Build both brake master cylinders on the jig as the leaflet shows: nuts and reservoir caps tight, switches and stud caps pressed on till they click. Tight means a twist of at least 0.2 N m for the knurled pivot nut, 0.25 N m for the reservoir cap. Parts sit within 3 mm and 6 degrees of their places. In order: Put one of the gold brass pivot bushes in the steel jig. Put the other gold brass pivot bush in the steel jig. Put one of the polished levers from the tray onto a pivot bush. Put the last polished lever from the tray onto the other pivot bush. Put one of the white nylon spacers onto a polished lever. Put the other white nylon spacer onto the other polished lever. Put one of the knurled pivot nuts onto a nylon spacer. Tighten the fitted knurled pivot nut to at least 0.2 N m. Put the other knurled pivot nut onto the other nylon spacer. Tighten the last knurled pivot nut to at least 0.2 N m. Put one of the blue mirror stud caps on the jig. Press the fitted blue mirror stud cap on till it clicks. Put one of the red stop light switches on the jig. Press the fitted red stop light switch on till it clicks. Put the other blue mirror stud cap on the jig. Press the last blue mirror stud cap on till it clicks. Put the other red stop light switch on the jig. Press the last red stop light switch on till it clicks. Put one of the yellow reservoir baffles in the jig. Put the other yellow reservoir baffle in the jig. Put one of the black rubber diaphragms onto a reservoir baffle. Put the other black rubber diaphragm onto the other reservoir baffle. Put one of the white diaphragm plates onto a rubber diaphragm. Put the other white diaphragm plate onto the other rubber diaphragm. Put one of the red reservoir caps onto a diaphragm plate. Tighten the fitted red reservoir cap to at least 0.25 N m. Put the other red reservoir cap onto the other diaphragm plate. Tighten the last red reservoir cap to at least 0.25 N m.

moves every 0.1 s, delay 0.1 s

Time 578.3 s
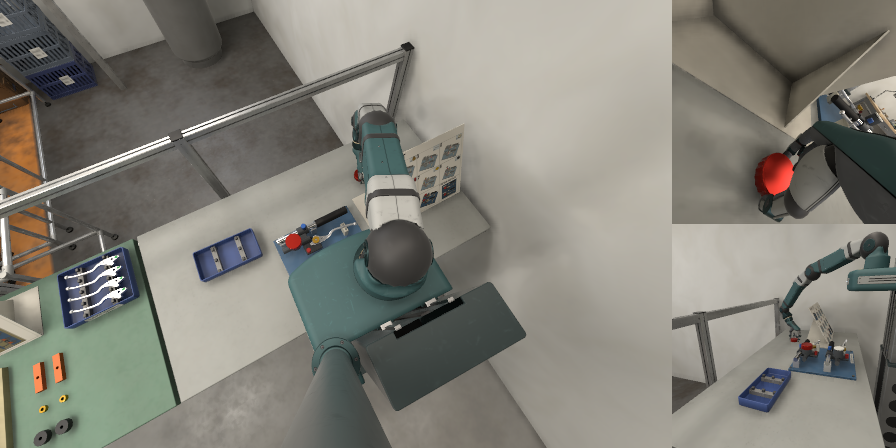C568 R526746407490599509515510402034t515513624i515581625m506543574e525631364 E475568

Rt500498500i500499500
Rt501503500i501495500
Rt501509499i501491499m500500497
Rt501513499i502486499
Rm500500497
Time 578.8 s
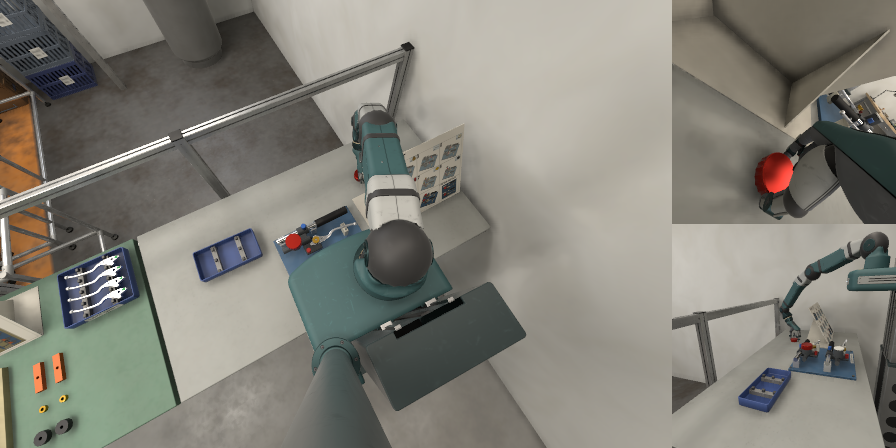C568 R526746407490599509515510402032t515514624i515579625m506543571e525631364 E475568

Rt500513498i501485498m500500497
Ri501486498m500500497
Rm500500497
Rm500500497
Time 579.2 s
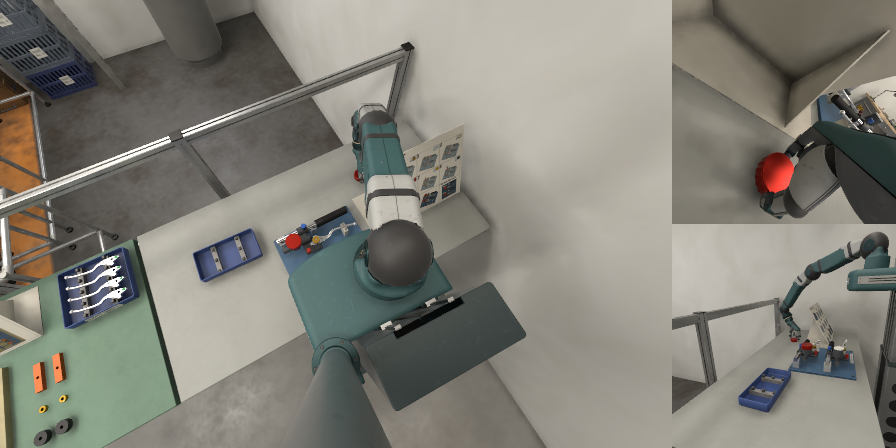C568 R526746407490599509515510402032t515514624i515579625m506543568e524631364 E475568

R500494501
R500481501502499501500m500500497
R500472501503493504500
R501471501504484510500
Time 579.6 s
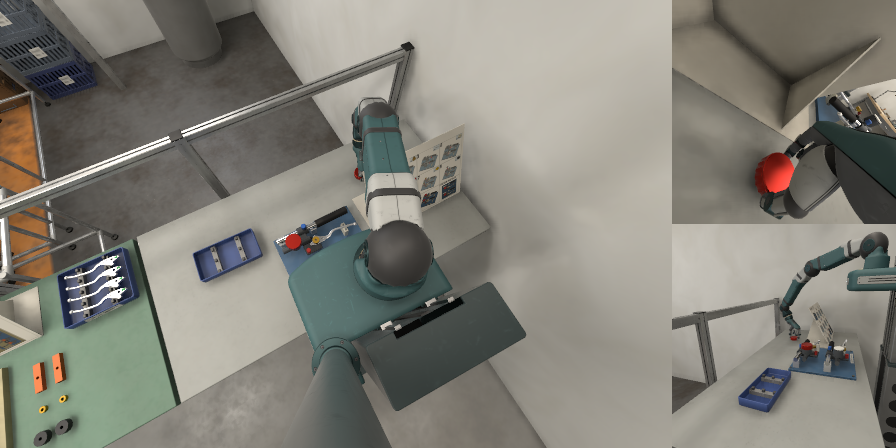C568 R526740407487599511519513403032t515514624i515579625m506544565e525621366 E475568

R501477501502477514500m500501498
R501483502500474515500
R500488502497474516500
R499489503495474516500
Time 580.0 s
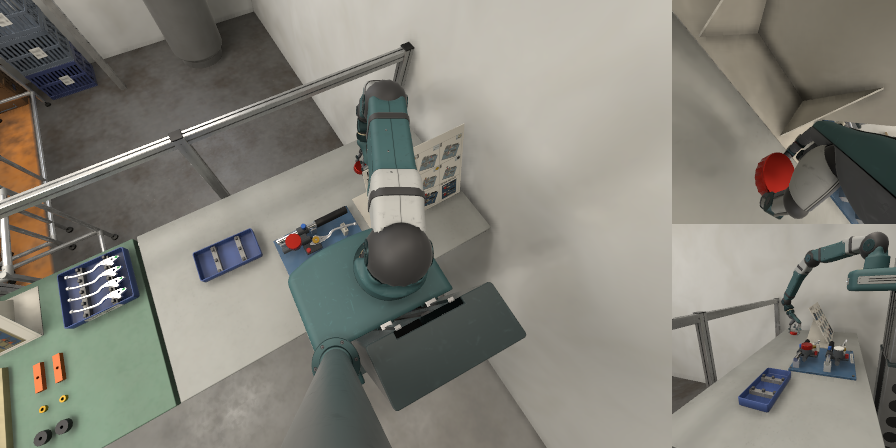C568 R525732408463593503548521415032t515514624i515579625m506544563e527612367 E475568

R498489502498476515500
R497487501507477513500
R496485500515478511500
R494484498519478509500
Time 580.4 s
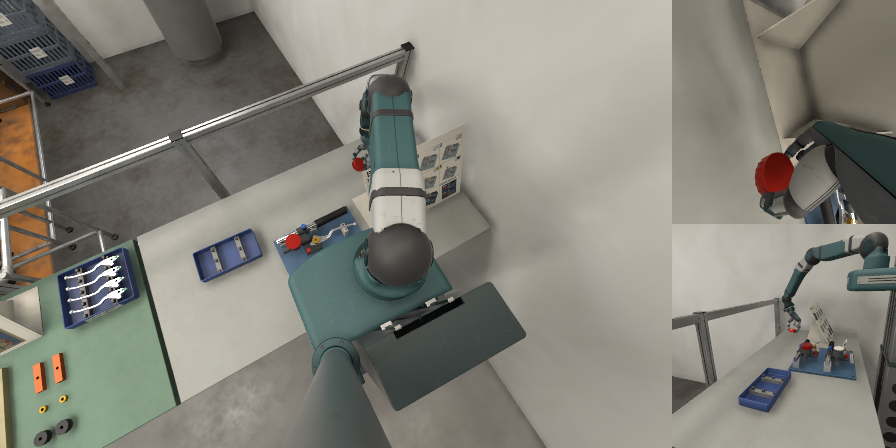C568 R523726408447585494569538438032t515514624i515579625m506545563e528604366 E475568

R493485497520478507500
R491485497519478506500
R489485495519477504500
R487485494519477503500
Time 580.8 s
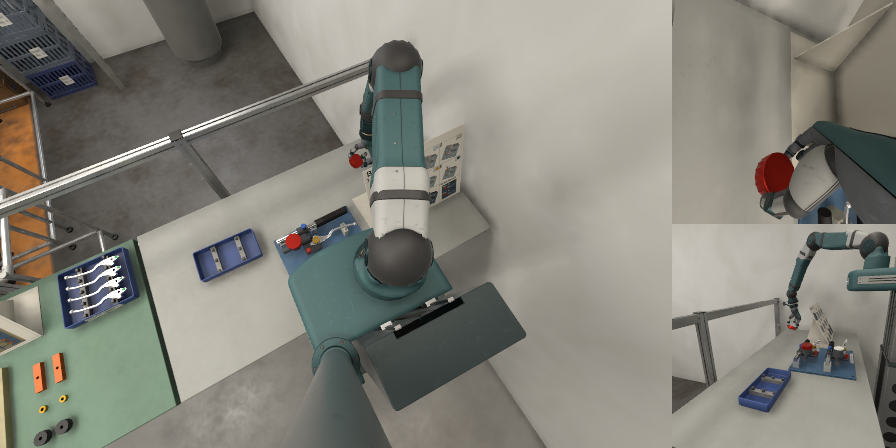C568 R519719406440580499579559483032t515514624i515579625m506545563e527586363 E475568

R487487492519477501500
R486488492519477500500
R487490492519477499500
R488491492519476497500
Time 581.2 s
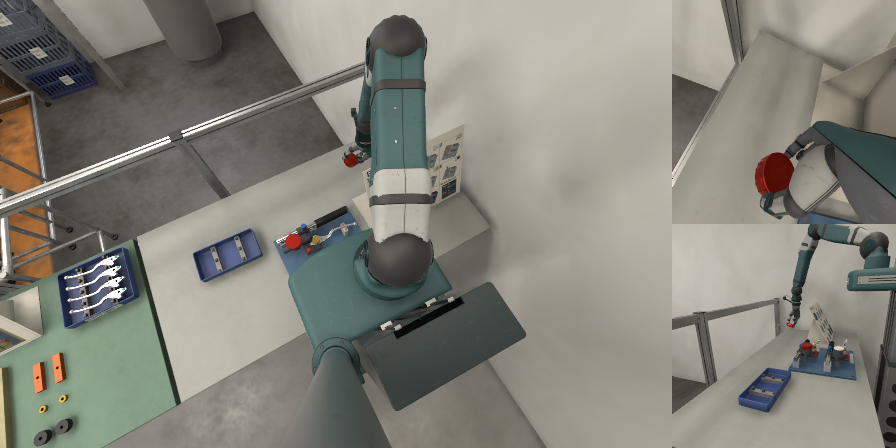C568 R514715403440580500578558522032t515514624i515579625m506545563e524575358 E475568

R489493492519477496500
R490494492519477495500
R491495493519477493500
R491495495519478492500
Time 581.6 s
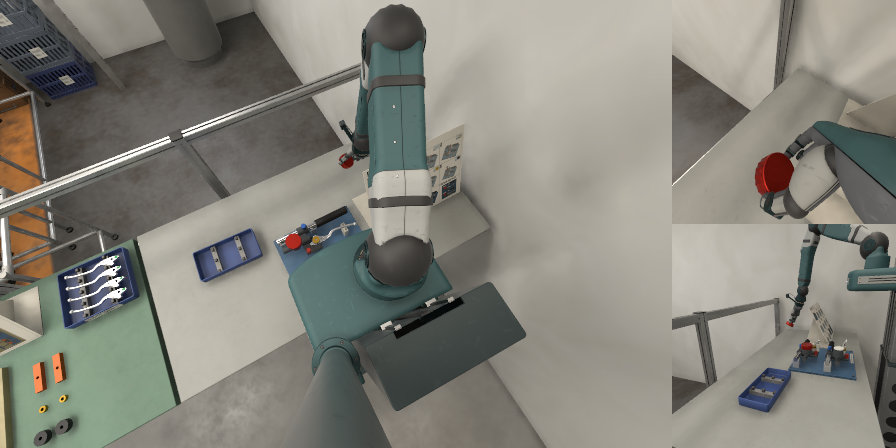C568 R510712400448585504565537566032t515514624i515579625m506545563e522572357 E475568

R492496495516478491500
R492497496511477489500
R493498498505476487500
R494498499501475486500
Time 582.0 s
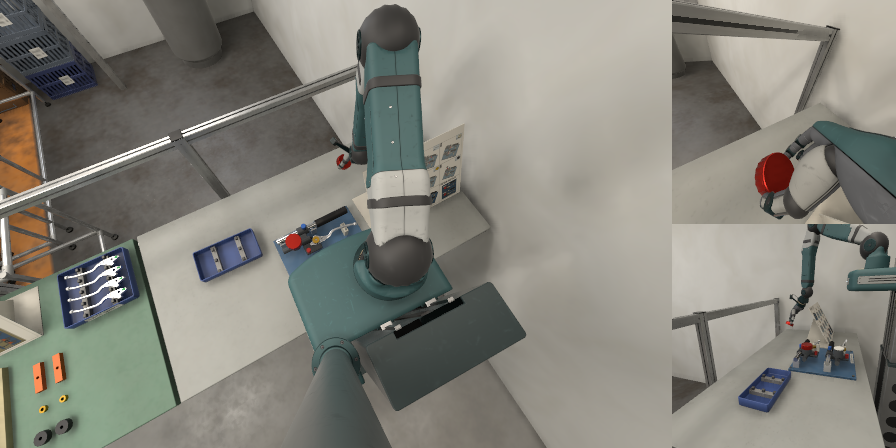C568 R508711399460592502546519587032t515514624i515579625m506545563e520572357 E475568

R494498499500474485500
R494498499500474485500t502513498m500501500
R494499499502474485500
R494499499504474486500
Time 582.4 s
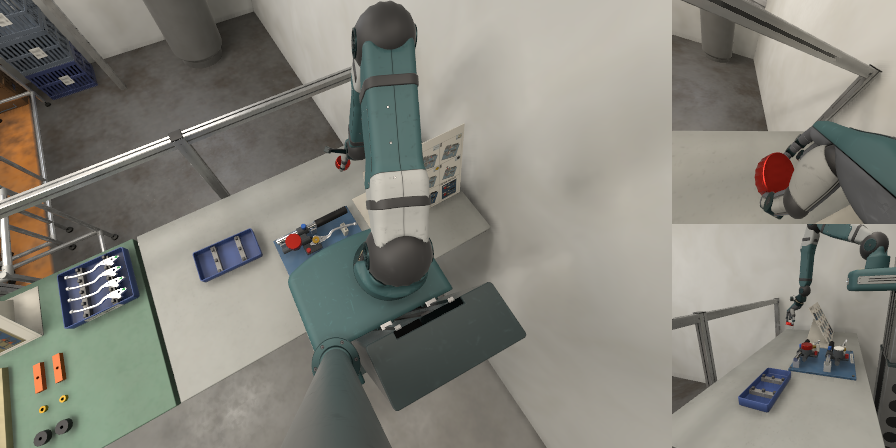C568 R507711398486599492509510599033t516514624i515579625m506545563e518570356 E475568

R495499498506477487500
R496499497508482490500
R498499497507489494500
R499500498504495498500
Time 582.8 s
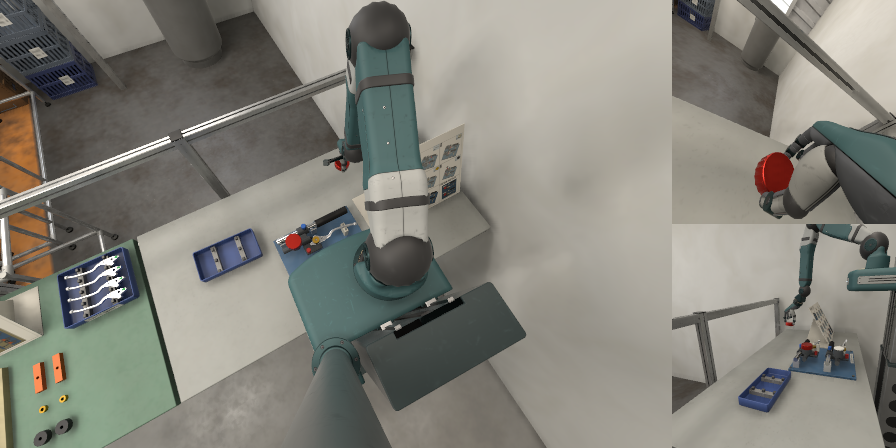C568 R506710397499600499488501599033t516514624i515579625m506545563e516570355 E475568

hold
R500500500500500500500
hold
B496500504
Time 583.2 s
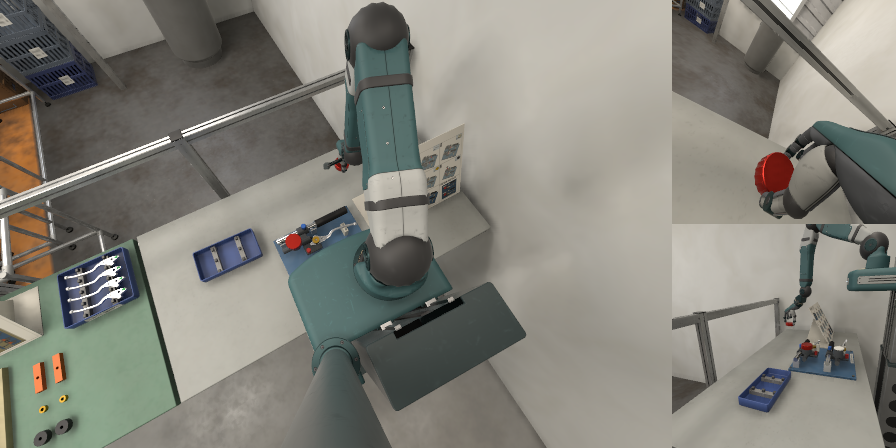C568 R506710397500600500486500599033t516514624i515579625m506545563e516571356 E475568

B486500516
R500499500 B472499534
R500498497 B458498551
R499498496 B447497562
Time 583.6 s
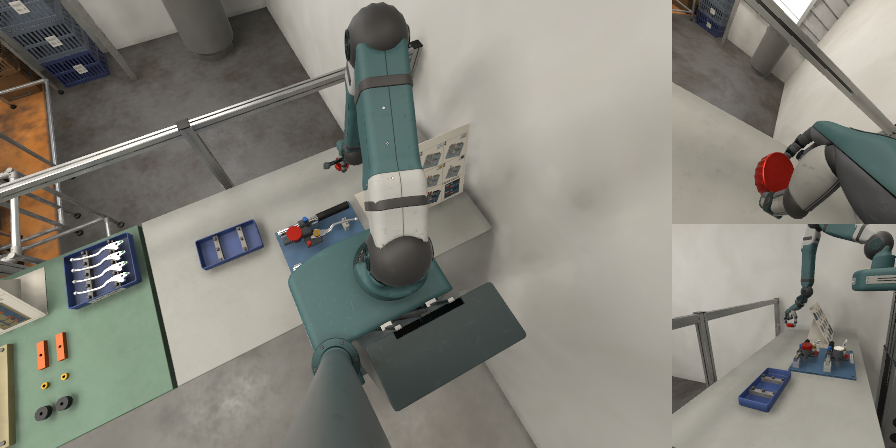C568 R506711397500600499486500599033t516514624i515579625m506545563e517571358 E475568

Rt500513499 B441496567
B441496569
B444497564
R500500501 B452497554
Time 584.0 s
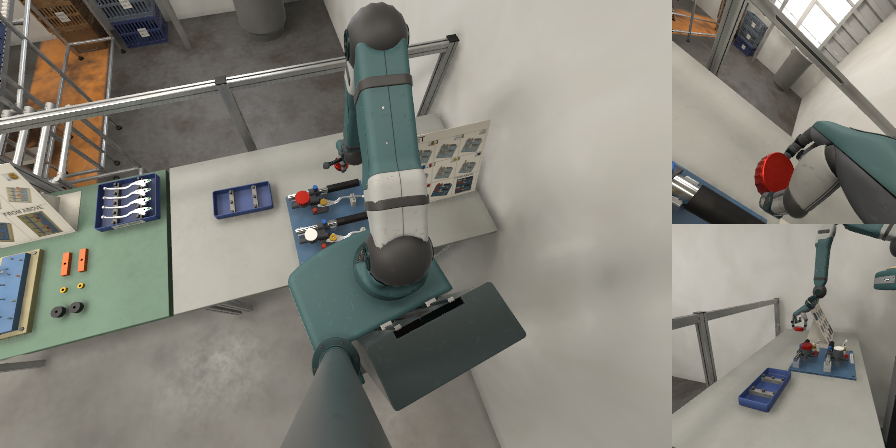C568 R505710397500600500486500599033t515514624i515579625m506545563e515571356 E475568

B463498541
B478499524
R500501503
R501501503
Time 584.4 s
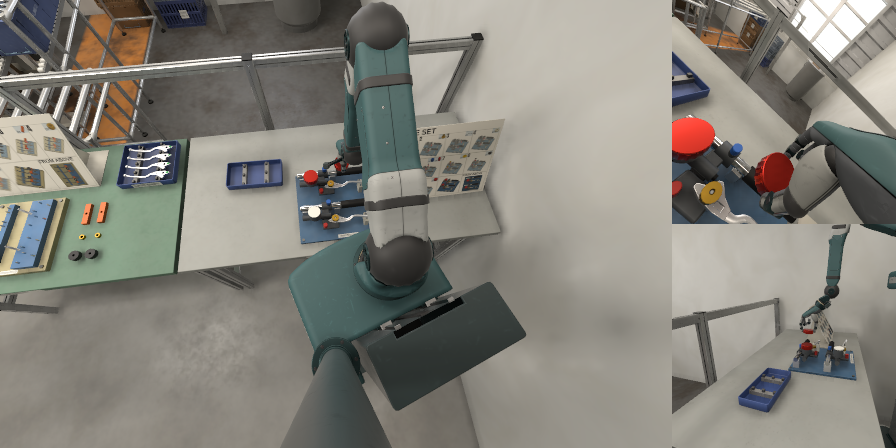C568 R505710398500600500486500599033t515514624i515579625m506545563e515571357 E475568

R500501502
hold
hold
hold
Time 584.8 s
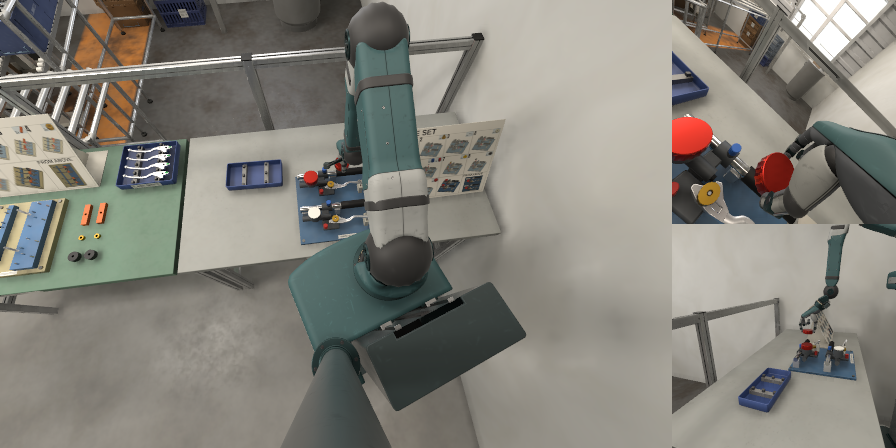C568 R506710397500600500487500599033t515514624i515579625m506545563e515571356 E475568

hold
R493497491499497499500
R486493480498494498500
R478490469497490497500
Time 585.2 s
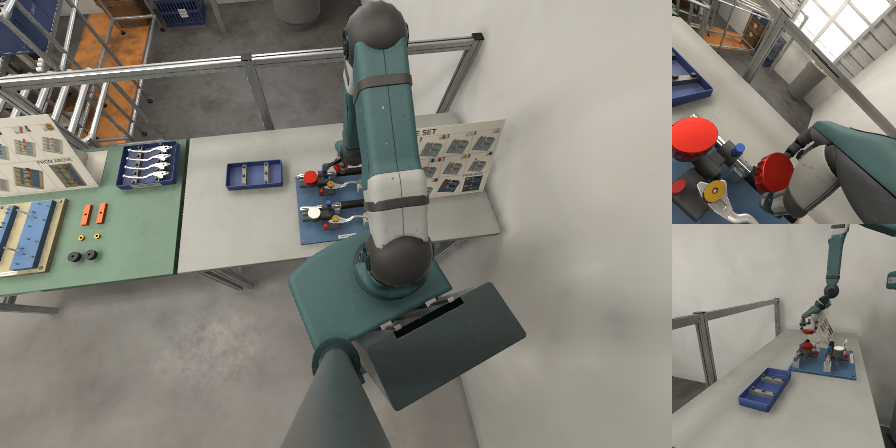C568 R503709393501600498482502598033t515514624i515579625m506545563e513569354 E475568

R474487463496487496500
R473486459496485496500
R474487457497485496500
R474492455497484496500
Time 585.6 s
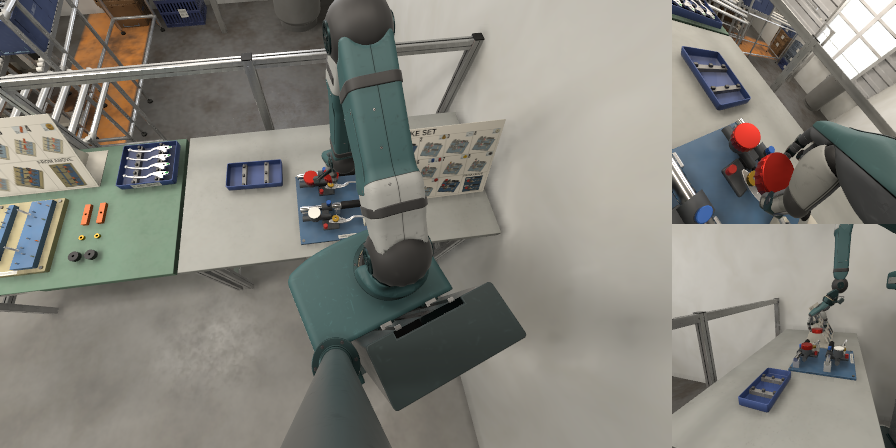C568 R493704377508600495463508593033t515514624i515579625m506545563e505561347 E475568

R474497455498484496500
R474503454498484497500
R475509455499484498500
R480515462500487499500
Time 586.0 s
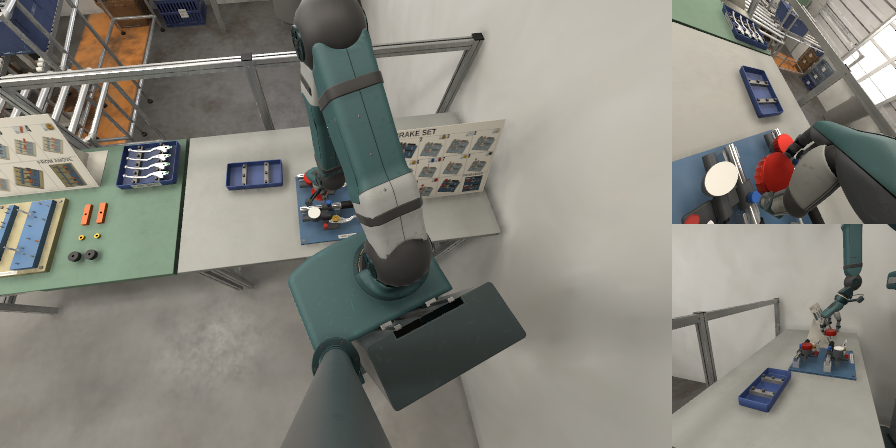C568 R482705356514599496440512579033t515514624i515579625m506545563e494561342 E475568

R486520472501491500500
R492521485
R496518494500499501500
R498512498
